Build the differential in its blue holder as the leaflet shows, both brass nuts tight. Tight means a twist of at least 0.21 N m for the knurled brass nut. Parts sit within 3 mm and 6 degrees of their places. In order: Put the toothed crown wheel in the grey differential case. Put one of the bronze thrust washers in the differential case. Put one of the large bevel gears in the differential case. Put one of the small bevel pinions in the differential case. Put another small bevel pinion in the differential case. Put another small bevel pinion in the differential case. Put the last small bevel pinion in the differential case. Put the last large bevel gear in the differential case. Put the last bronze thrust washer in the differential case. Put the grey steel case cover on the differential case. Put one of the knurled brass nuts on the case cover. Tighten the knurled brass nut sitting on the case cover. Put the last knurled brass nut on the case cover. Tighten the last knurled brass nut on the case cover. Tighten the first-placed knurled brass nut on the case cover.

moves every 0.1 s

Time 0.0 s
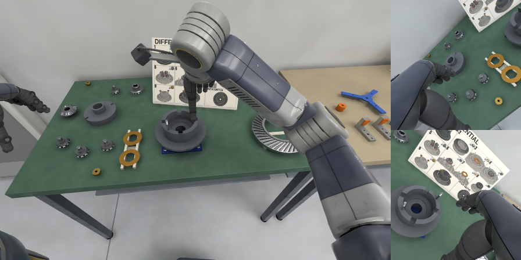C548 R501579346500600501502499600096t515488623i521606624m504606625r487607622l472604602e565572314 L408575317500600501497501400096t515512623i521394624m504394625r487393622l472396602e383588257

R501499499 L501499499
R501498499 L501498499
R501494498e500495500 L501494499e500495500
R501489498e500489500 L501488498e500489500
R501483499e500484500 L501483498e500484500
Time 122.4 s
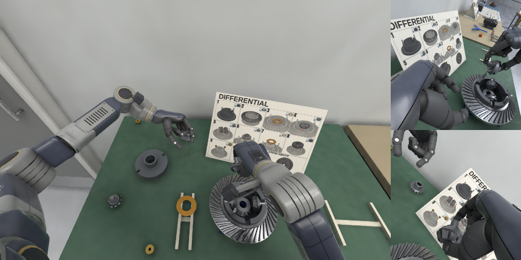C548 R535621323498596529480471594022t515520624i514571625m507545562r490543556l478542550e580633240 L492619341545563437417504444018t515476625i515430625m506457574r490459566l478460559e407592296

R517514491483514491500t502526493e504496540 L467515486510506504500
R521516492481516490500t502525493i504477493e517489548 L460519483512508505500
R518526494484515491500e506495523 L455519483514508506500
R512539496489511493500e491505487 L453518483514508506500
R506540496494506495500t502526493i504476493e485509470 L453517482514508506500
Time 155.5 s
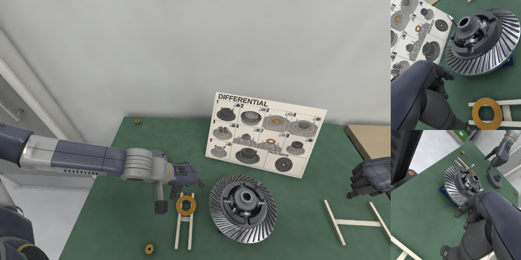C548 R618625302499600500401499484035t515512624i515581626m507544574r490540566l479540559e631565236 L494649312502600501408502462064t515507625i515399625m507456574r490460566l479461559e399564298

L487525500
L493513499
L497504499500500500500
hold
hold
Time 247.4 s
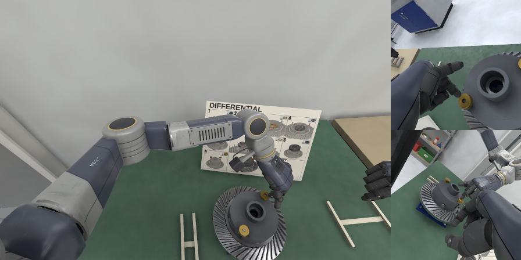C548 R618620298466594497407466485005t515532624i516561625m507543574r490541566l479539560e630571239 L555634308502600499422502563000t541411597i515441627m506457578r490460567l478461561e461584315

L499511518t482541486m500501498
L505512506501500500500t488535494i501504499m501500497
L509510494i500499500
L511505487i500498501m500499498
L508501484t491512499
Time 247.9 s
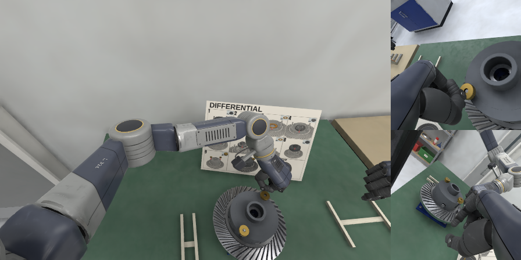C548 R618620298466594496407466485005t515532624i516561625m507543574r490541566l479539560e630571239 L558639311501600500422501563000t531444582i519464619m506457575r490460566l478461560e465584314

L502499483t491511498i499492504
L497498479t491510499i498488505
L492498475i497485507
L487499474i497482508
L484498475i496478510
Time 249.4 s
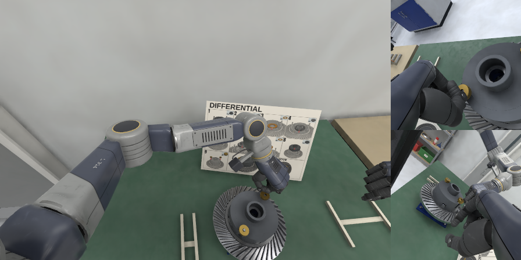C548 R618620298466594497407466485005t515532624i516561625m507543574r490541566l479539560e630571239 L556639310501600500422501563000t531446583i519465619m506456574r490460566l478461560e464585314

L509500490t491510499
L505499484t492508499i497482508
L500499479t493506499i496480508
L495499474t493506499i496477509
L489499473e490502501
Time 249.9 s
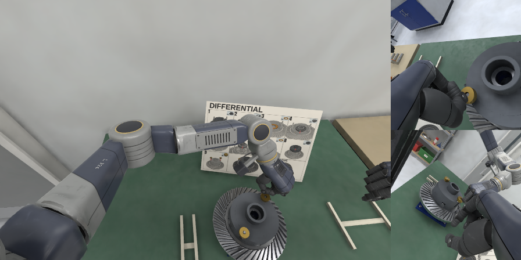C548 R618621297466594496407466485005t515532624i516561625m507543574r490541566l479539560e630571236 L558639307502600502421501562000t531448583i520468617m506456574r490460566l478461560e464585311

L484499471t491507499i495472510e488501502
L484498476t493505498i494468512
L488500494t493506498i493465513
L492502510i496479507
L496502516t491510496i499493503
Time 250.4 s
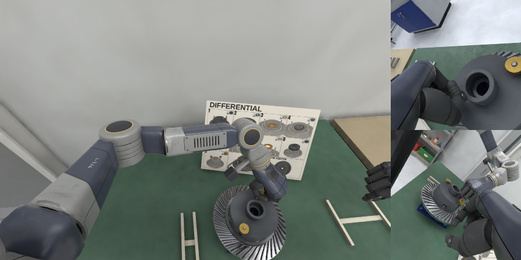C548 R619620299466594497407466485005t515532624i516561625m507543574r490541566l479539560e630571241 L552639306502600500422501563000t531445585i518456623m506456574r490460566l478461560e458586316

L500500516t491511498i499495502
L505499516t491509496i498491503
L508499507t491509498i498490504
L510499501t492507498i498491503
L511499497t492506498
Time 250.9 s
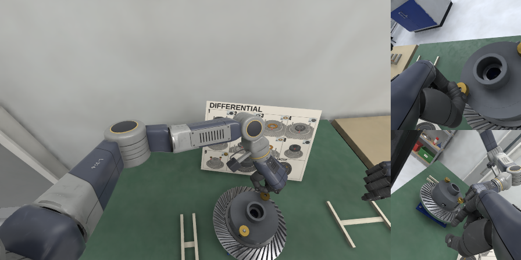C548 R618620298466594496407466485005t515532624i516561625m507543574r490541566l479539560e630571239 L555639310501600500422501563000t531447585i519463620m506456574r490460566l478461560e462585314

L510499494t492505496
L507499490t491509498i497484507
L504500486t491509496i497486507e504497500
L500500481t492506497i496478509
L496499476t493506497i496475510
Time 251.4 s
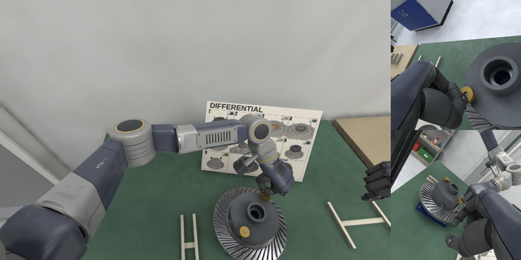C548 R619620298466594496407466485005t515532624i516561625m507543574r490541566l479539560e630571238 L559639308502600501422501562000t531450585i520469617m506456574r490460566l478461560e465584312

L491499475
L487499474t493504497i495472510
L487499481t493505497i494467512
L490501495t493504497i494464512
L493502510t493506497i495471507
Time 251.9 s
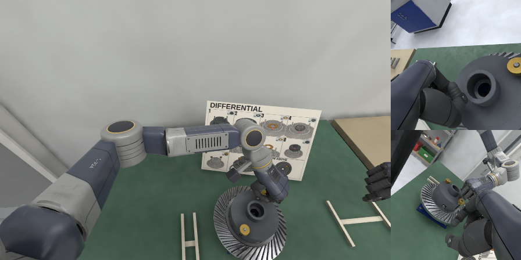C548 R619620298466594497407466485005t515532624i516561625m507543574r490541566l479539560e631571240 L553639304502600500422501563000t531447586i518458622m506456574r490460566l478461560e460586315

L495501515i498488504
L498500515t492508495i498491503
L504500516t493507495i498490503
L509499508t492507496i498490503
L512499502t492505496i498491503
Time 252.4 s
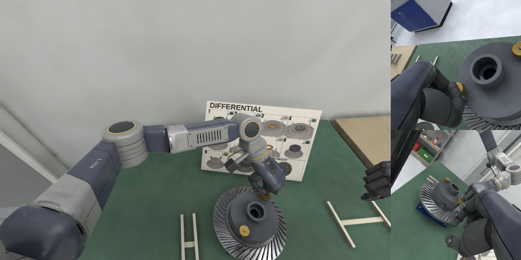C548 R618620298466594496407466485005t515532624i516561625m507543574r490541566l479539560e630571239 L554639310502600499422502563000t531447586i519464620m506456574r490460566l478461560e461586314

L512499497t493506495i498492504
L510499493t492508495i498492504e512496499
L507500488t493506496i498490505
L505500484t493506497i497486506
L501500479t493503496i497482508
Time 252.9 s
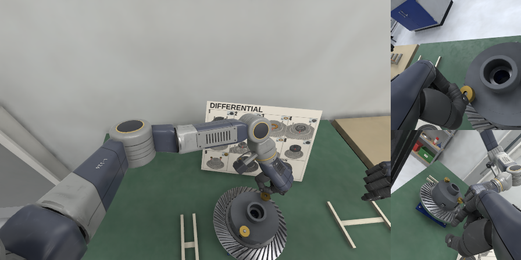C548 R619620298466594496407466485005t515532624i516561625m507543574r490541566l479539560e630571238 L559639309501600501422501562000t531451585i520468617m506456574r490460566l478461560e466585313

L497499475t493504497i496479509
L492500474t493503496i496476509
L489499474t492504497i495474511
L489500485t493503496i494467514
L490501499t492505497i494465514
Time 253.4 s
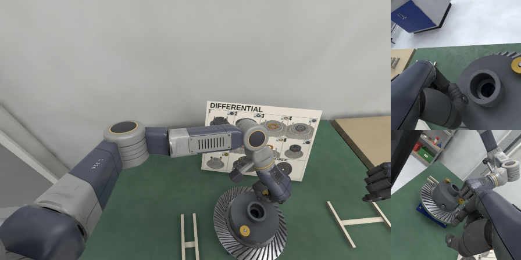C548 R619620298466594497407466485005t515532624i516561625m507543574r490541566l479539560e631571239 L555639303502600500422501563000t530450586i519462621m506456574r490460566l478461560e461586314

L491502511t493504495i495473508e492500501
L493502515t496502497i499497501e495498501
L497501515i501508498e502497501
L501500515i502516497
L506501514i502522496
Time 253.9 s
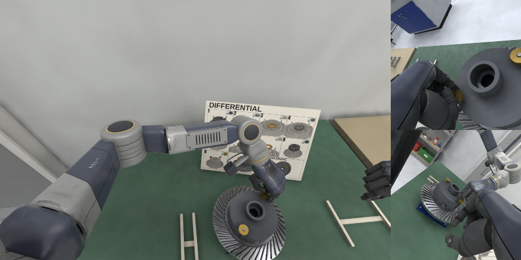C548 R618620299466594496407466485005t515532624i516561625m507543574r490541566l479539560e630571240 L553639308502600499423502563000t522455581i514428629m506456574r490460566l478461560e460586315

L509502511i503526495
L508501504i504526494
L506500494i503520495
L504499487i502512496
L502498483
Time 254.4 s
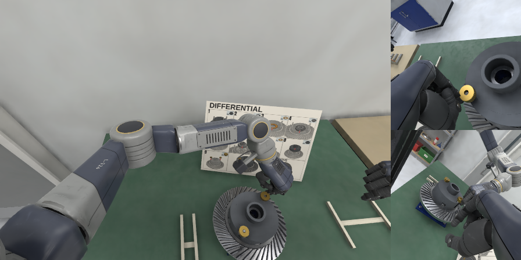C548 R618620298466594496407466485005t515532624i516561625m507543574r490541566l479539560e630571238 L559640309502600500422502562000t521456580i518454624m506456574r490460566l478461560e465585313

L498499480
L492499480i501505498
L486499489e490499502
L483500496
L484500502
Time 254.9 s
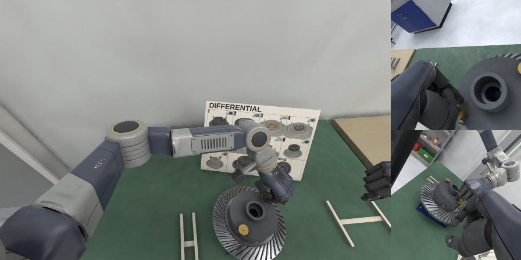C548 R618620298466594497407466485005t515532624i516561625m507543574r490541566l479539560e630571240 L556640303502600500422502563000t521456580i518454624m506456574r490460566l478461560e461586315

L486500507
L492499511i500504498
L496499512
L499499509t500499500
Li500501500
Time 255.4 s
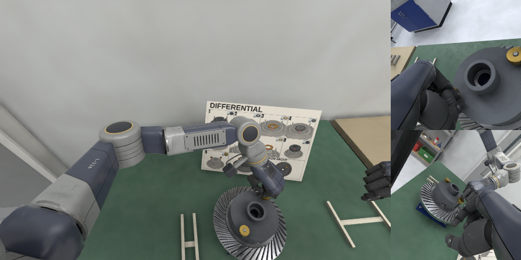C548 R619621298466594496407466485005t515532624i516561625m507543574r490541566l479539560e630571239 L552640307501600500422501563000t521457581i518458622m506456574r490460566l478461560e459586314

L499499499i500499500
hold
Li499497501
L500500500i499494503
L503500505i498493503
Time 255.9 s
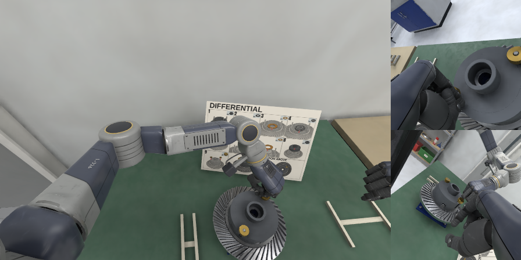C548 R619620298466594497407466485005t515532624i516561625m507543574r490541566l479539560e630571239 L552640308501600500422501563000t521456580i519460621m506456574r490460566l478461560e458586314

L507499508i498493503
L511499506i498493503
L514499501i498493502
L514500495i498492503
L512500488i498491503e511497499
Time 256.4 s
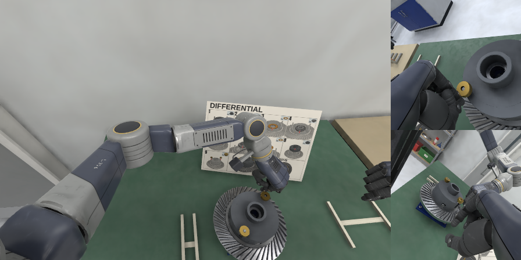C548 R619621298466594496407466485005t515532624i516561625m507543574r490541566l479539560e630571239 L557640311502600500422501563000t521457581i518458623m506456574r490460566l478461560e464585313

L507500483i498491503
L501500481i498490503
L494500481i498492502
L489499486
L487499492
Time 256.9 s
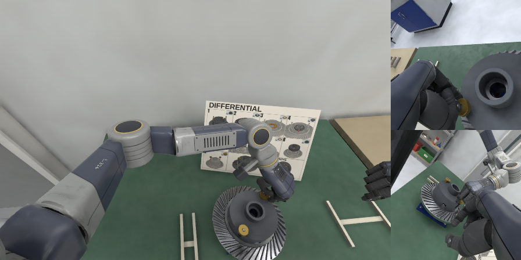C548 R618620298466594497407466485005t515532624i516561625m507543574r490541566l479539560e630571239 L557639304502600500422501563000t521456580i516447626m506456574r490460566l478461560e463585314

L486500496
L487500502
L489500506i499500500
L491499511i500504499
L494500514i501508498e499496501
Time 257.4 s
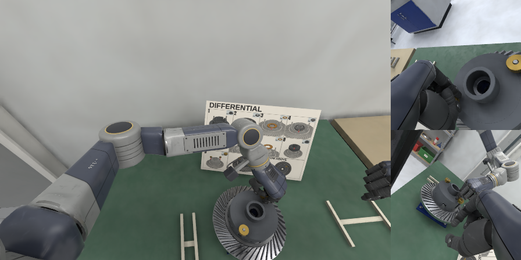C548 R618620298466594497407466485005t515532624i516561625m507543574r490541566l479539560e630571240 L552639305502600499423502563000t521456580i515440628m506456574r490460566l478461560e458587315

L500500518i502512497
L506500520i502514496
L512500519i501515496
L516500519i500515496
L518500517i499516495
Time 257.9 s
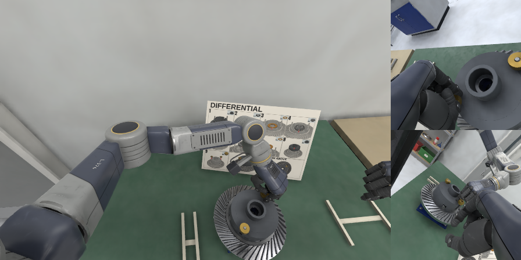C548 R619620299466594497407466485005t515532624i516561625m507543574r490541566l479539560e631572242 L556639308501600498424502564000t521456580i518437628m506456574r490460566l478461560e464586316

L513501511
L505501498i502520494
L501496488
L499490483i502510496
L497485485
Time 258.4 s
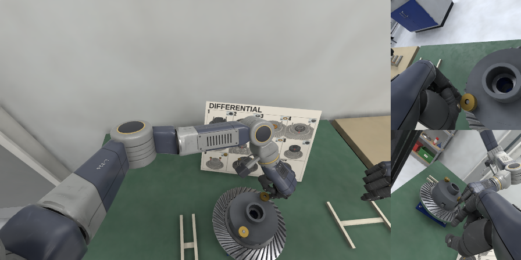C548 R618621298466594496407466485005t515532624i516561625m507543574r490541566l479539560e630571238 L560638305502600500422502563000t521456580i517452625m506456574r490460566l478461560e465585313

L491483494e494489505
L487484502e491491505
L492490503i499499501e495496502
Li499497501
Li499496502
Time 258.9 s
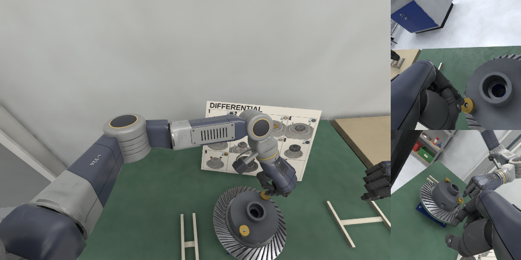C548 R618620298466594496407466485005t515532624i516561625m507543574r490541566l479539560e630571239 L557632305502600500422502563000t521456580i518456623m506456574r490460566l478461560e463582315

L499500498
L500501496
L503506490i500498501
L504511486
L499513489
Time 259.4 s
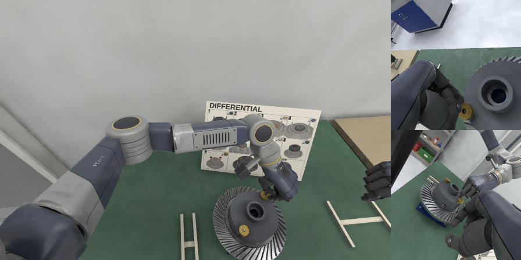C548 R618620298466594496407466485005t515532624i516561625m507543574r490541566l479539560e630571239 L558635302501600500422501563000t521456580i518454624m506456574r490460566l478461560e464583315

L491512495i499498501
L485508503
L484504508
L487501512e491498502
L492499515
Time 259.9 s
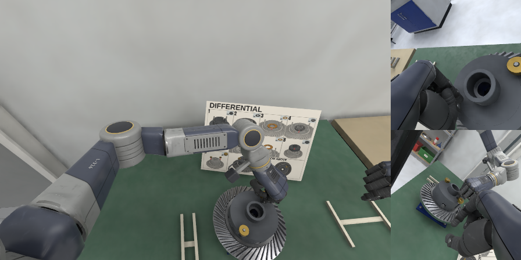C548 R618620298466594497407466485005t515532624i516561625m507543574r490541566l479539560e630571240 L552639304502600499422502563000t521456580i517451625m506456574r490460566l478461560e458586315

L498499518i500501500
L505499519
L512499515
L514499507
L515499500
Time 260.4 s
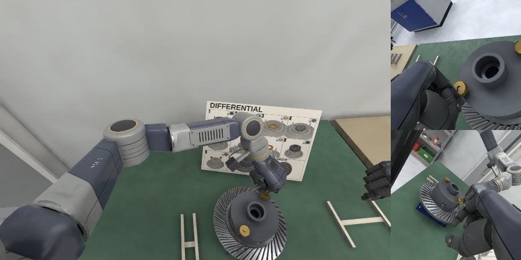C548 R619620298466594496407466485005t515532624i516561625m507543574r490541566l479539560e630571239 L555639311501600499422501563000t521456580i518457623m506456574r490460566l478461560e462585314

L514498493i499494502
L511499488i499493502
L506499484
L500500482
L495500483i499495502e495500501
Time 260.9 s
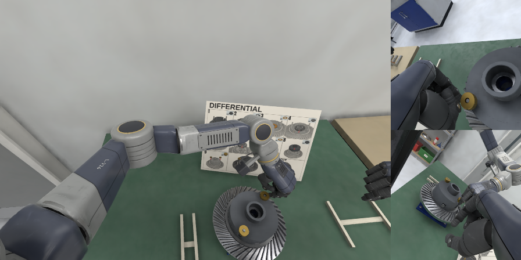C548 R618620298466594496407466485005t515532624i516561625m507543574r490541566l479539560e630571239 L559639307502600500422501563000t521456580i517449625m506456574r490460566l478461560e465585313

L489500487e491499502
L486500492i500499501
L485500497i500498500
L486500502i500501500
L489500508i500502499
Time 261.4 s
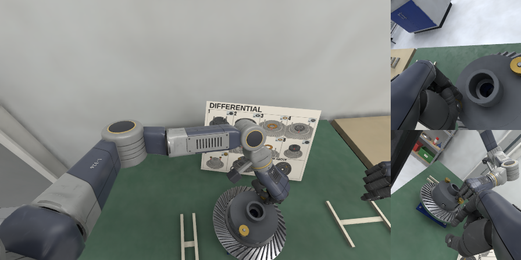C548 R618621298466594497407466485005t515532624i516561625m507543574r490541566l479539560e630571240 L554639303502600500422502563000t521456580i516445627m506456574r490460566l478461560e459586314

L491500511
L495500510i500507498
Li501511497
Li501511497
Li501511497
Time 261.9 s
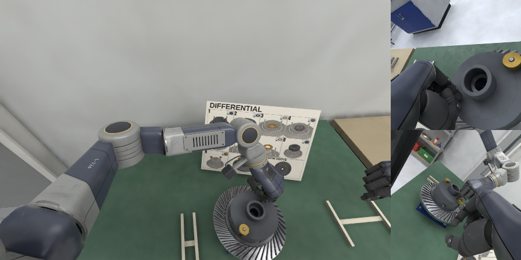C548 R619620299466594497407466485005t515532624i516561625m507543574r490541566l479539560e630572241 L551640306501600499423502564000t521456580i517445626m506456574r490460566l478461560e458587315

L501499506i501509497
Li500508497
Li501507497
Li501505498
hold
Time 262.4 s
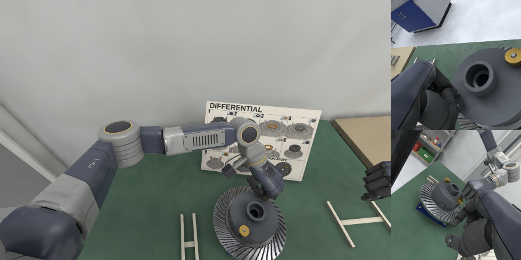C548 R618621298466594496407466485005t515532624i516561625m507543574r490541566l479539560e630571239 L551640306501600500422501563000t521456580i518459622m506456574r490460566l478461560e458586314

L500499502i500500501
L501499507i499496502
L504499510i499496502
L509499510i499497501
L514499506i499495502
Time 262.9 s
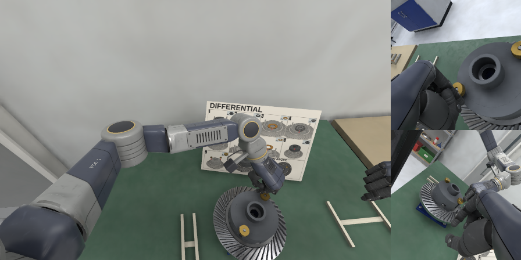C548 R619620298466594497407466485005t515532624i516561625m507543574r490541566l479539560e630571239 L554640311502600500422501563000t521456580i518457623m506456574r490460566l478461560e461586314

L515499499i499493502
L513499492i498491503e513496499
L510500486i499493502e509497499
L505500483i499494502
L499500482i499494502
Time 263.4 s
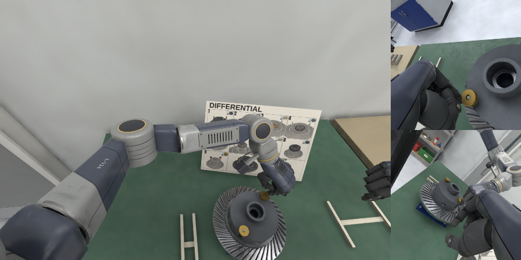C548 R618620298466594496407466485005t515532624i516561625m507543574r490541566l479539560e630571239 L560639308502600500422501563000t521456580i517452624m506456574r490460566l478461560e466584313

L493500484i499494502
L489500489i499498501
L486500493i500502500
L485500499
L485499504i500502499
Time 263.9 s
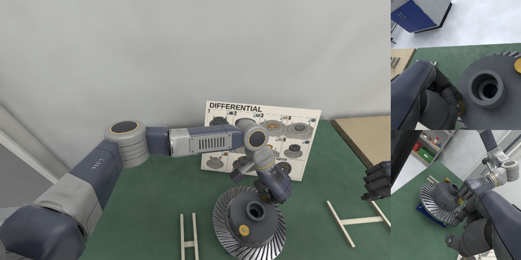C548 R618620298466594497407466485005t515532624i516561625m507543574r490541566l479539560e630571239 L555639303502600500422502563000t521456580i516445626m506456574r490460566l478461560e461586314

L487499509i501505499
L491500514
L497500519i501507498e502495501
L503500521i501510497
L510500522i501513496
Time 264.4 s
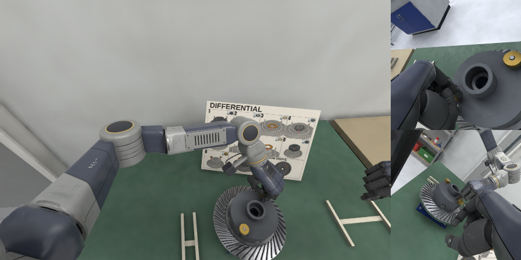C548 R619620299466594497407466485005t515532624i516561625m507543574r490541566l479539560e631572241 L552640307501600498424502564000t521456580i518442628m506456574r490460566l478461560e460586316

L516500521i499513496
L520500519i499514495
L520500516i498515495
L512502507
L503500491i501514495
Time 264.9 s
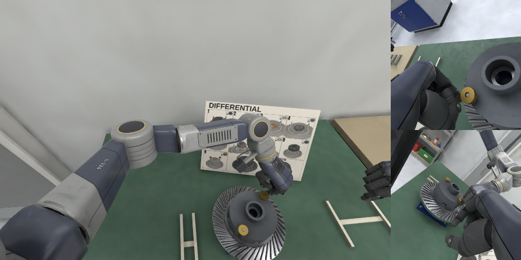C548 R618621298466594496407466485005t515532624i516561625m507543574r490541566l479539560e629572239 L559640310501600499422501563000t521456580i517454624m506456574r490460566l478461560e465585313

L497497483i501505498
L493497481i499500500
L488499481e491500502
L484500489i500504499e488499503
L484499499i501505498
